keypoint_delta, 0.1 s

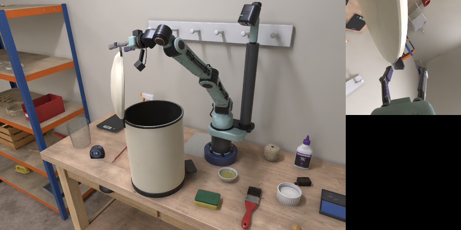R -190 189 904, -77 28 57, -64 -30 -71, 54. Camera 806, -2 45 89, 100 4 0

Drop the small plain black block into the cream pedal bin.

R516499487500502498500502498
